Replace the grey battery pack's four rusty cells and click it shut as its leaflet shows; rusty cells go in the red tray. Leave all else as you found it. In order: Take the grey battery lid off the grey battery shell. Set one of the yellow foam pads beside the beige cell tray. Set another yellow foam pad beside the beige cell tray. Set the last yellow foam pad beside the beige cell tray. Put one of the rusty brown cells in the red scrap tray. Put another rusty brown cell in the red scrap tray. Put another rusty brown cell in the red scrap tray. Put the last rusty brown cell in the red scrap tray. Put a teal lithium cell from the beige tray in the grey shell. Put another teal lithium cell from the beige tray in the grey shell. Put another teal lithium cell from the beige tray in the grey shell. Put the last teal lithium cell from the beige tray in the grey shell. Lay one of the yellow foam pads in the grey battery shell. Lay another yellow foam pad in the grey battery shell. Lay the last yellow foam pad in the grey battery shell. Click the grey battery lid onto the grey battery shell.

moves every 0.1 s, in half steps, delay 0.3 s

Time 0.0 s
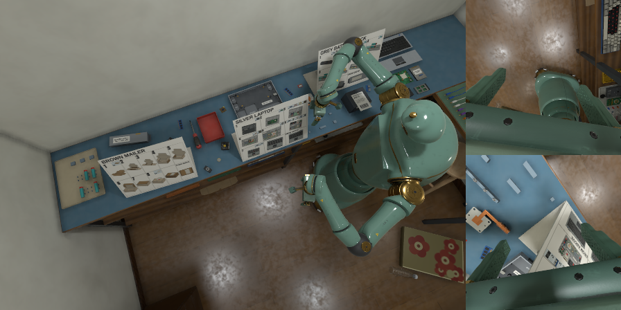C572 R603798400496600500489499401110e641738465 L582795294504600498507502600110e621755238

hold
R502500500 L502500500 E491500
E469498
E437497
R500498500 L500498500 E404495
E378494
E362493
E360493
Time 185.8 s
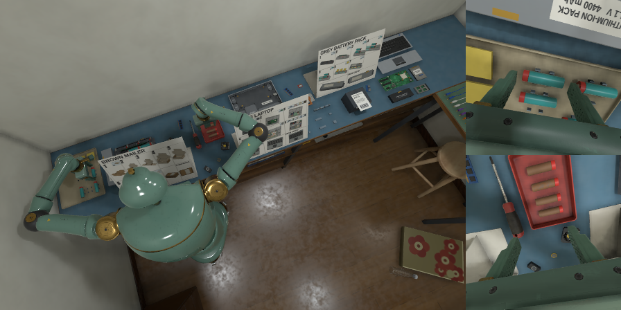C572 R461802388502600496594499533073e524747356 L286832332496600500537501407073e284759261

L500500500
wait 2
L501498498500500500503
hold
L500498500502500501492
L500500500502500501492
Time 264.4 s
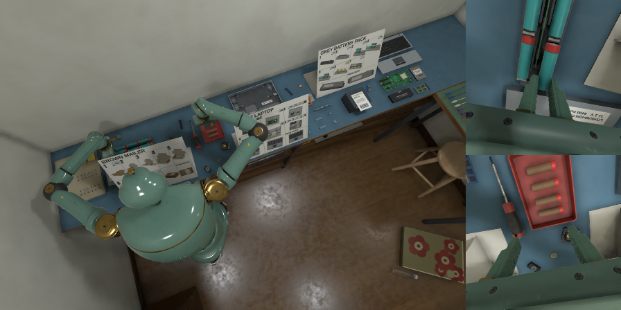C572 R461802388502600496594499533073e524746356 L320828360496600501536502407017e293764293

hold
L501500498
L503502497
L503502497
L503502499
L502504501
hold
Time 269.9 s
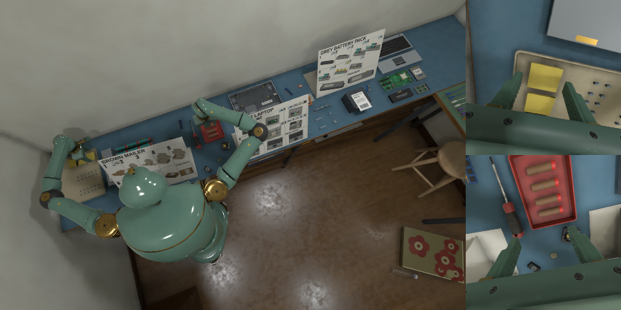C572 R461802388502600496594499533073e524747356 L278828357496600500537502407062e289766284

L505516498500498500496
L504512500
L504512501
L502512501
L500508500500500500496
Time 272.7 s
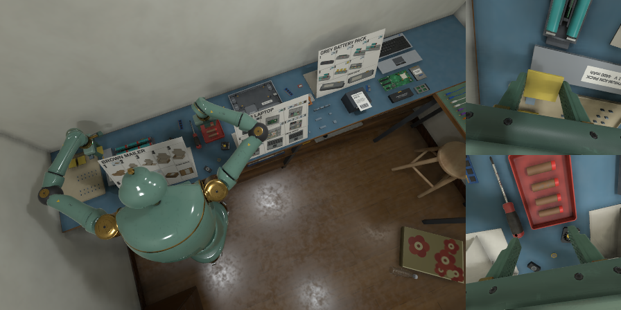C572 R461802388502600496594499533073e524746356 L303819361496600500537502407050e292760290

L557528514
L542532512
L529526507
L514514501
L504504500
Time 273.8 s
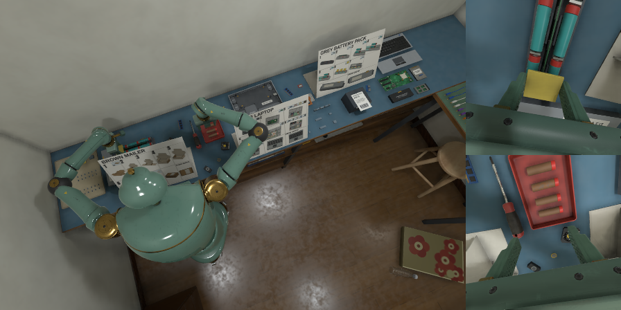C572 R461802388502600496594499533073e524746356 L324827366495600500535502407050e297763299

L501510503
L502510501
L502508501
L502504501
hold
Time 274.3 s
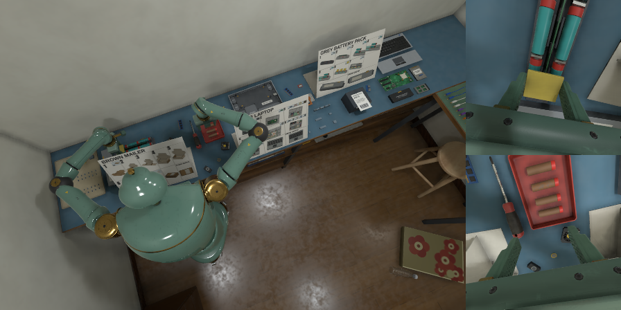C572 R461802388502600496594499533073e524746356 L325830367495600500536502407050e298765300

L500500500
hold
hold
L501498498500500500514
L501498498500500500510
hold
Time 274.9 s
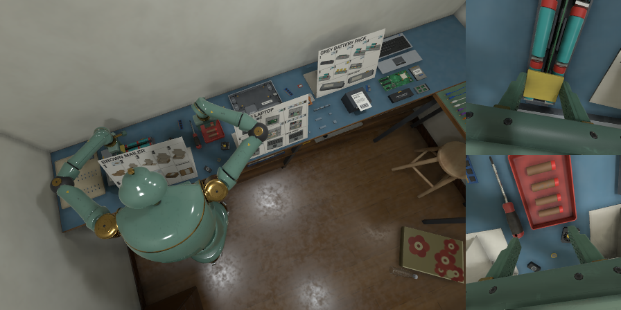C572 R461802388502600496594499533073e524746356 L325830367495600500535502406051e298765301

hold
hold
L498494499
L498488499
L498478499500500500505
L500472500
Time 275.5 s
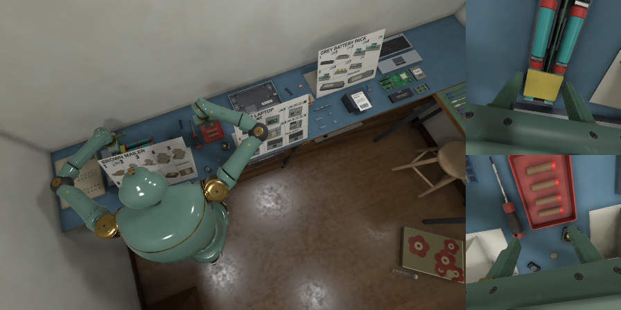C572 R461802388502600496594499533073e524746356 L325830367495600500535502406060e298765300

L500482500
L501494498500500500497
L501498498
hold
hold
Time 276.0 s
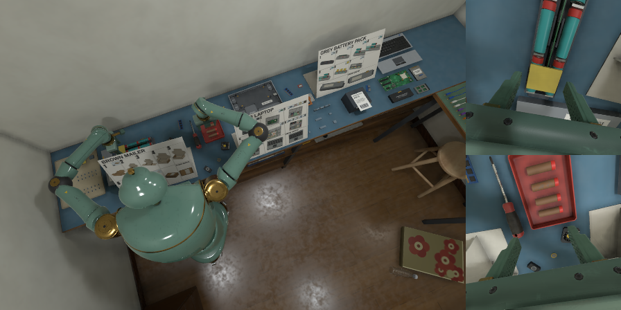C572 R461802388502600496594499533073e524746356 L325826367495600500535502407062e298763300

hold
L487488495
L470478488
L447478481
L430482477
L421490476
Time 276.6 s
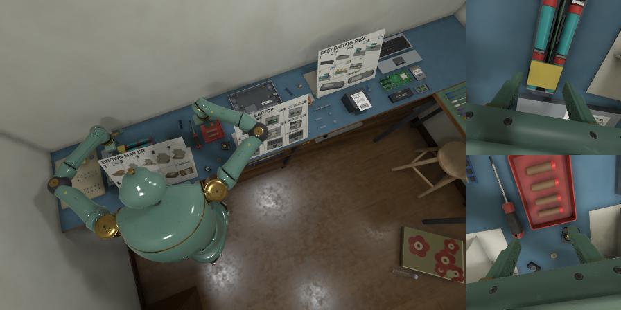C572 R461802388502600496594499533073e524746356 L321823366495600500535502407062e297762298

L419496477e480498462
L415498475500498500500
L415496475
L417498476
L417500476
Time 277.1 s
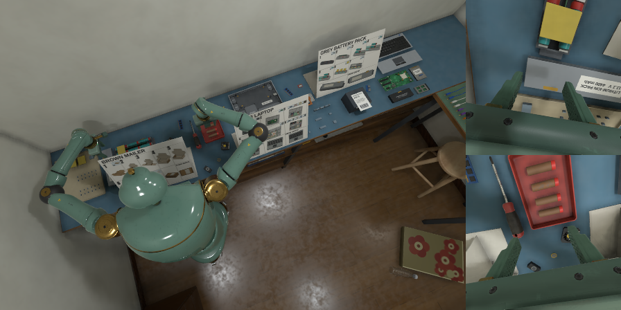C572 R461802388502600496594499533073e524747356 L297821359496600500536502407062e291762288

L417500476
L419502477499498502500
L425512477
L435524479
L456532485
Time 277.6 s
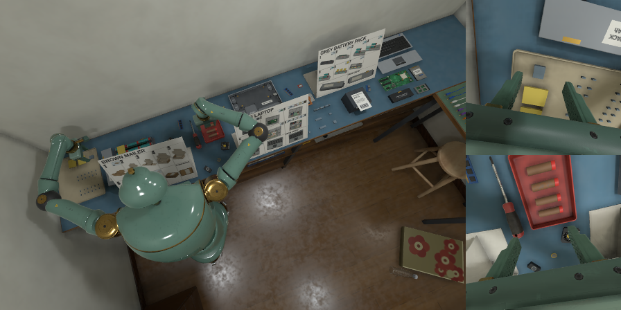C572 R461802388502600496594499533073e524747356 L274821353496600500537501407062e288764281

L478534491
L493520495
hold
hold
hold
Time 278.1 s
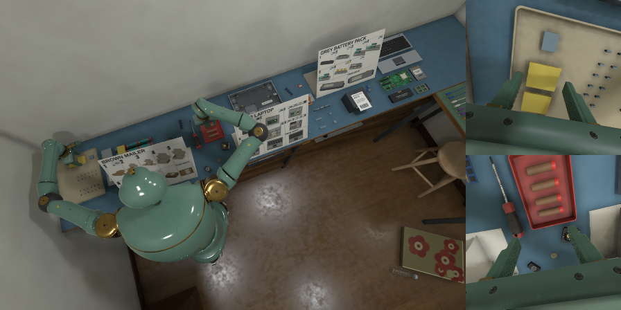C572 R461802388502600496594499533073e524747356 L266828351496600500537501407062e288768281

L502508501500498500503
L502514501500498500496
L501514503500500500496
L501512503502500501496
L501512503502500501496e501498503
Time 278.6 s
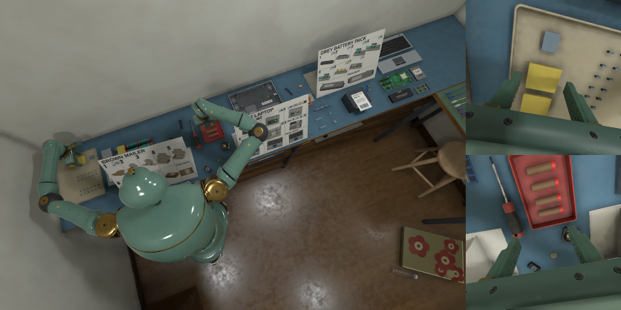C572 R461802388502600496594499533073e524746356 L266830351496600500538501407058e288768281

L500512500500500500500
L500506500
hold
hold
L501498498500500500496
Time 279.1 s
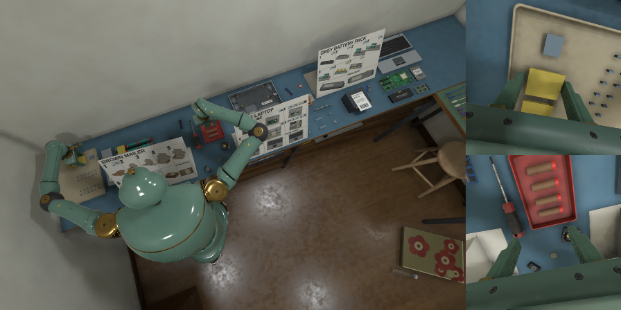C572 R461802388502600496594499533073e524746356 L266833352495600500538502407058e288769282

hold
L501500498500500500496
hold
L501500498500500500496
hold
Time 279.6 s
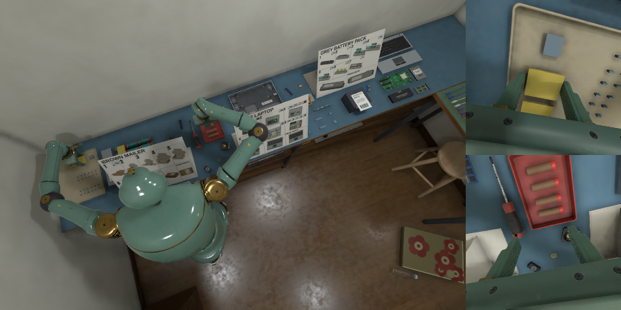C572 R461802388502600496594499533073e524746356 L266833351495600500538502407051e288769282

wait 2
L500482500
L504464501
L521446506
L538438513
L552448516
L566466517
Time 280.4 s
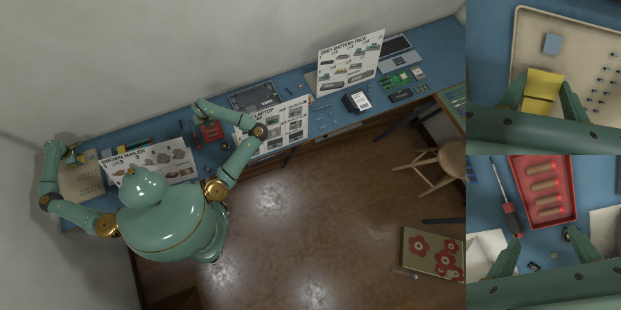C572 R461802388502600496594499533073e524746356 L267828352495600500538502407050e288766281

L572484520
L573494522
L574498520501502498500
L574500518e507490520
L575502517500502500500
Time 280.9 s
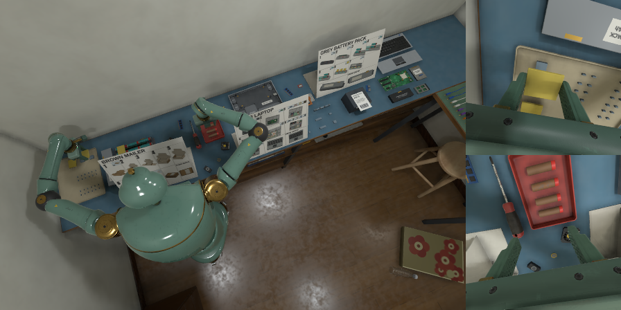C572 R461802388502600496594499533073e524746356 L283818356495600500538502407050e289762284

L575504517
L574502518
L577502522501502498500
L579500524
L579498523
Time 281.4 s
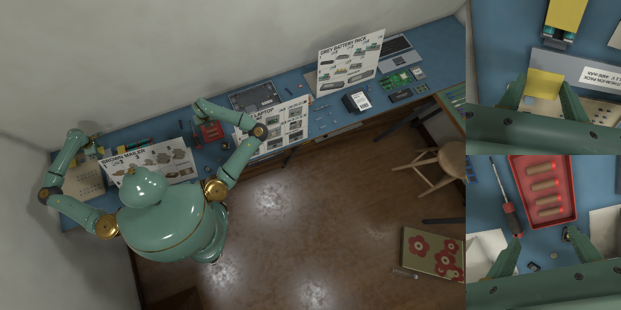C572 R461802388502600496594499533073e524747356 L306819362495600500536502407050e292760291

L577500522500502500500
L573502522
L570504523
L568504523
L555506517
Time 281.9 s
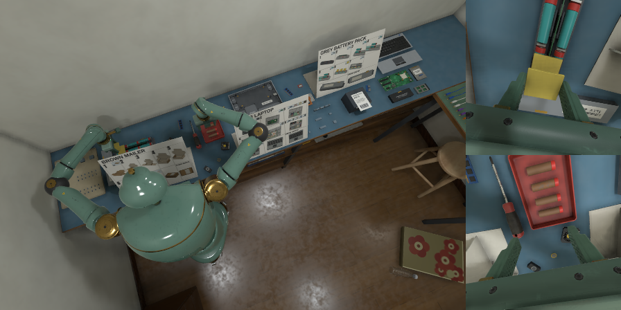C572 R461802388502600496594499533073e524747356 L326819367495600500535502406050e299759302

L540506513
L521504506
hold
hold
hold
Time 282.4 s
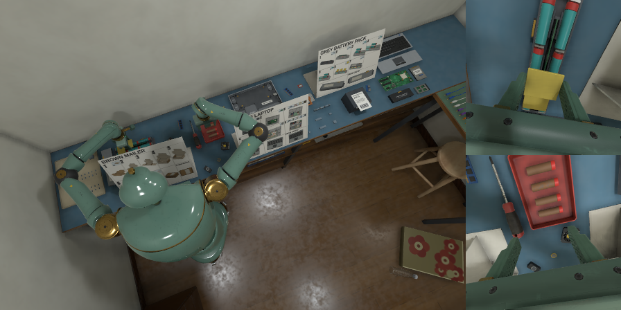C572 R461802388502600496594499533073e524747356 L341821372495600500535502406050e306760310

hold
Le503490499
Le506470500
L501498498500502500500e510452502
Le514446503
Le518446503
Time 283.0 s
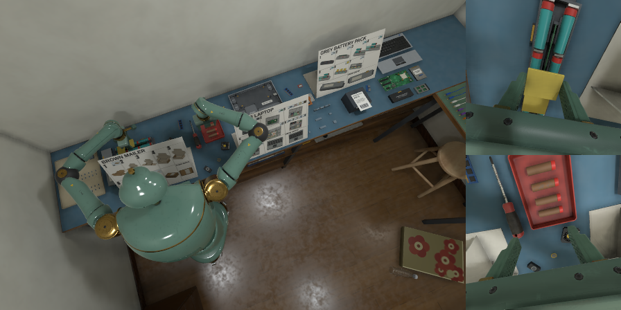C572 R461802388502600496594499533073e524746356 L341821372495600501535502406050e307756310

Le522448504
Le526448506
Le526454506
hold
hold
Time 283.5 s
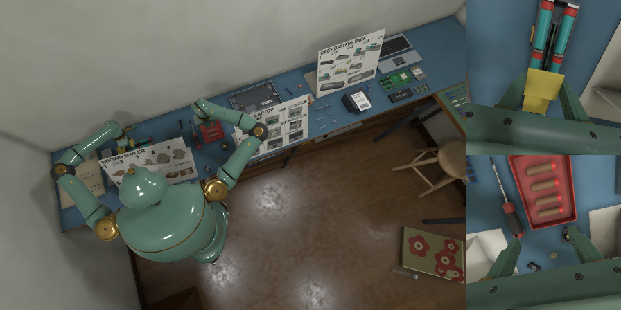C572 R461802388502600496594499533073e524747356 L341821372495600500534502406050e312742311

hold
hold
L500498500
L500502500
L500512500
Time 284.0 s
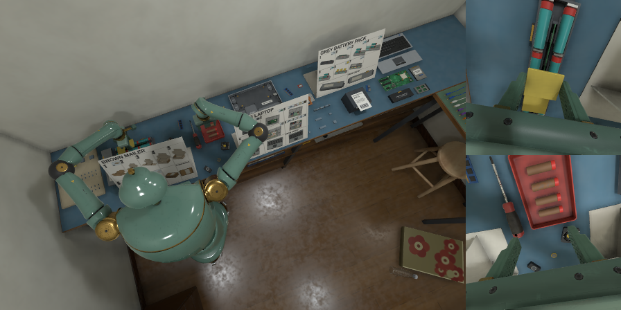C572 R461802388502600496594499533073e524747356 L341821372495600500534502406050e314739311

L500522500
L500526500e494522504
L503522499e492524503
L501510498
hold
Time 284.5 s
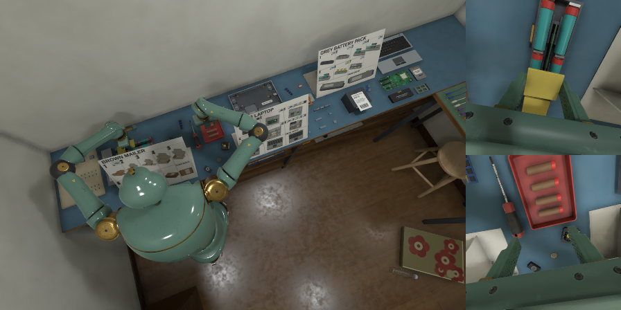C572 R461802388502600496594499533073e524747356 L341826373495600500534502406050e314742312

hold
hold
L500502500
L503504499500498500500e496512500
L503504497e492518499
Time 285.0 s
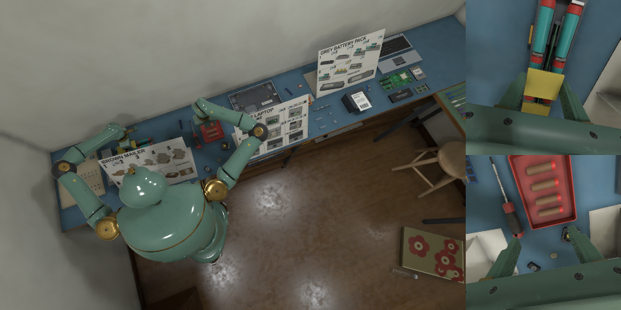C572 R461802388502600496594499533073e524747356 L341827372495600500534502406050e313744313

L501508496e494516500
L501510498500498500500
L500510500
L500508500
L501506498
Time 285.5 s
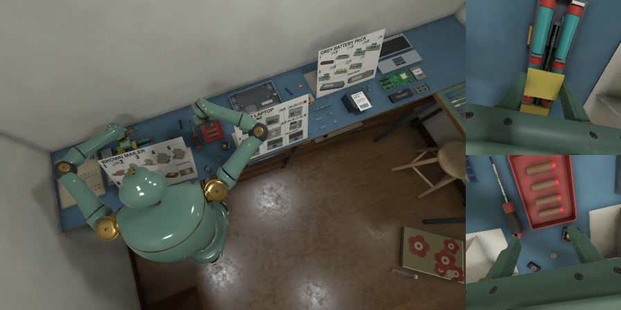C572 R461802388502600496594499533073e524746356 L342829372495600500536502407050e312747313

hold
L500500500
hold
hold
L501498498500500500515
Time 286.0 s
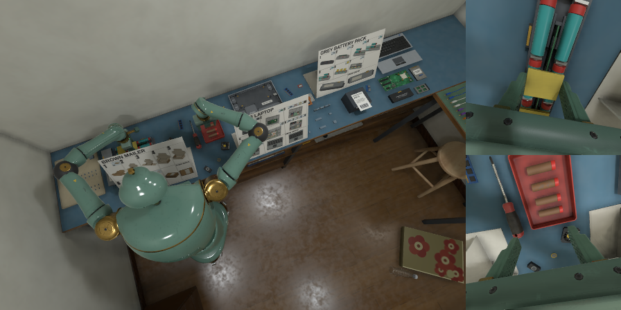C572 R461802388502600496594499533073e524746356 L342831372495600500536502407050e312748313

L501498498500500500510
hold
hold
L500498500
L500494500
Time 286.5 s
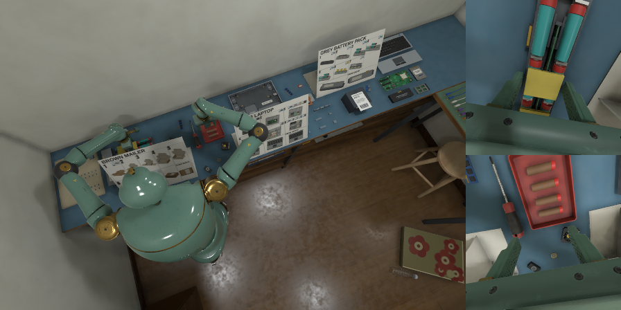C572 R461802388502600496594499533073e524746356 L342831372495600500536502407060e312748313

L500486500
L501478498500500500505
L503474499
L500482500
L500492500500500500497
hold
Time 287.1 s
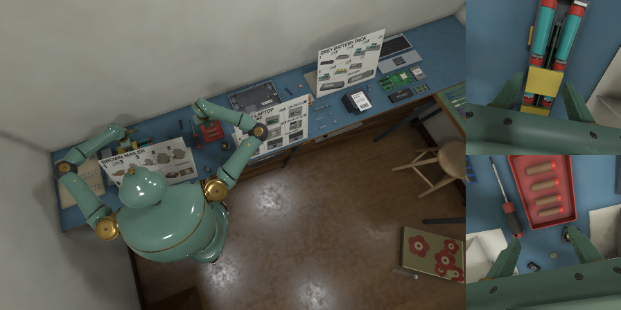C572 R461802388502600496594499533073e524746356 L342827372495600500536502407065e312746312

hold
hold
hold
L487488495
L470476488
L449474478
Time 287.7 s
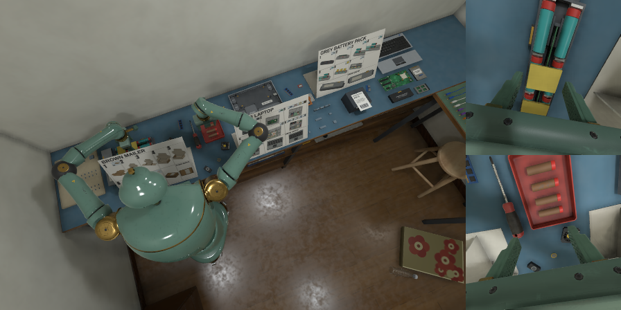C572 R461802388502600496594499533073e524746356 L342826372495600500536502407062e312746312

L431478473
L420488473
L418496474e464504454
L414500473e468504455
L412498472e468512455
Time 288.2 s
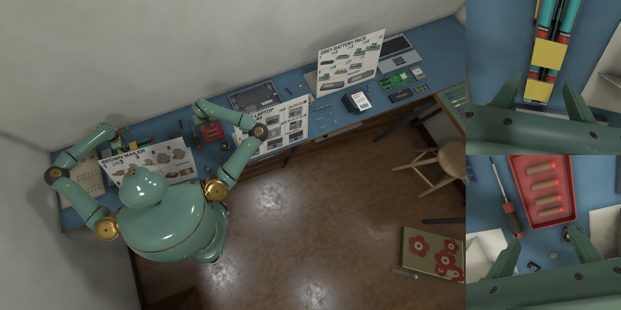C572 R461802388502600496594499533073e524746356 L326820367496600500536502407062e303744302

L412500472500498500500e466526455
L412500472e470528456
L414500473
L414500473
L414500473
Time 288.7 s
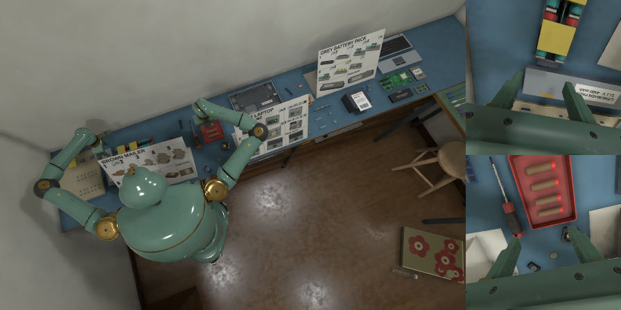C572 R461802388502600496594499533073e524746356 L302820361496600500536502407062e294749290

L414500473
L415500471
L417498472
L417498472e495506490
L418500474e497506497
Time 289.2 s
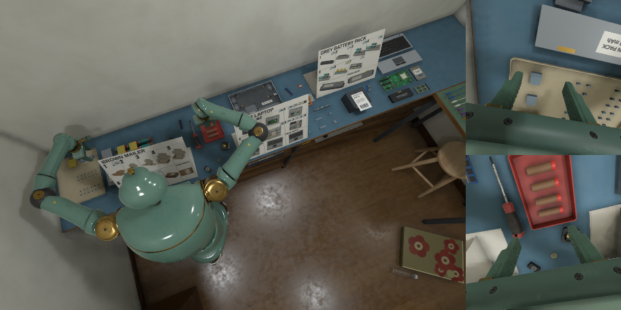C572 R461802388502600496594499533073e524746356 L277821354496600500536502407062e289754282

L423508476501498503500e497514501
L433520480e499520508
L456530485e501520509
L478536491e502520507
L493522497
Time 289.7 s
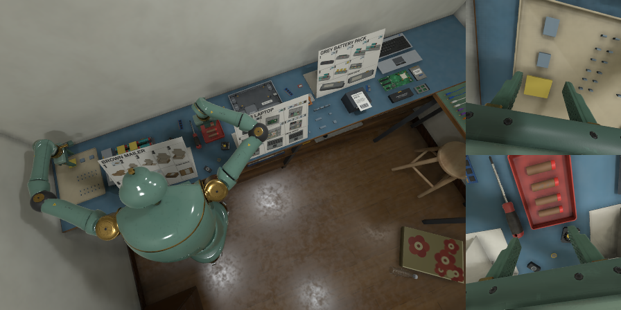C572 R461802389502600496594499533073e524746356 L257822348496600500537502407062e288757281

hold
L503500499
hold
L500500500500500500503
L500506500
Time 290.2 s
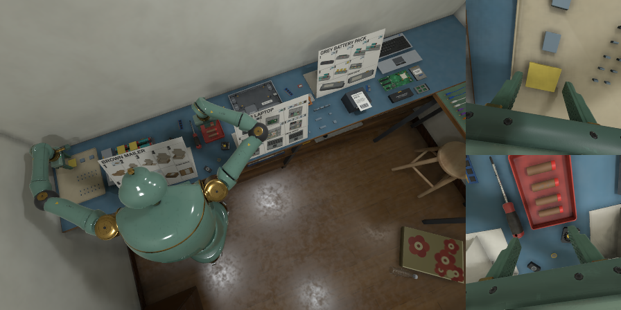C572 R461802388502600496594499533073e524746356 L253828346495600500537502407062e289760282

L500514500500500500496
L500516500500502500500
L500514500
L501512498500500500497
L501512498
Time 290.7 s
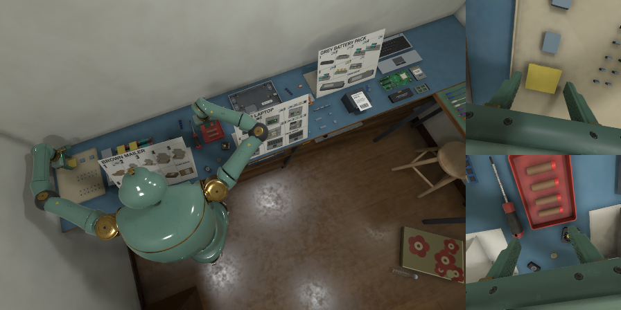C572 R461802388502600496594499533073e524746356 L253830346496600500537502407061e289761283

hold
L500502500
L501500498500500500496
hold
L499498497500500500496
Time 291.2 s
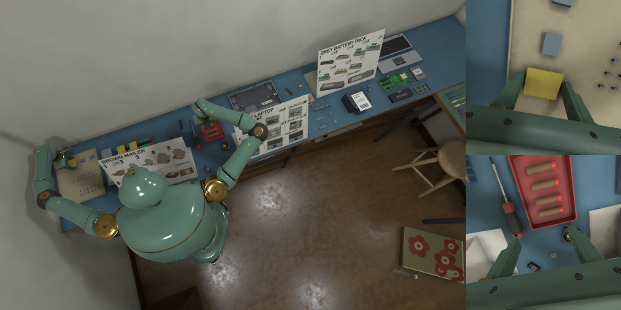C572 R461802388502600496594499533073e524746356 L253833346496600500537502407058e289763283

hold
L500498500500500500496
hold
hold
hold
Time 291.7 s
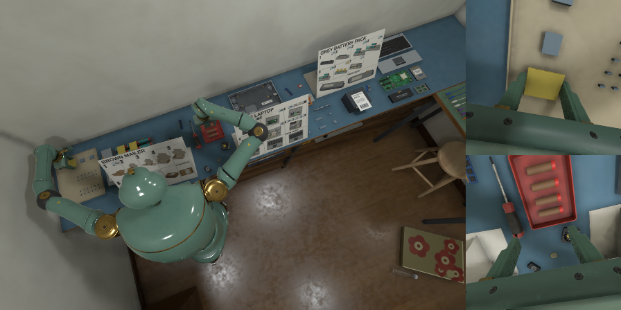C572 R461802388502600496594499533073e524746356 L252833346496600500536502407050e289763283

L500482500
L504464501
L517446505
L535438509
L554448517e499468491
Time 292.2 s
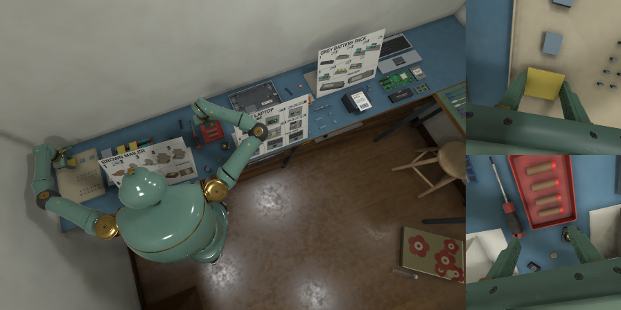C572 R461802388502600496594499533073e524746356 L253828347496600500537502407050e289761283

L565470519e501472496
L575488523e504480501
L580496525
L582498528
L581496530
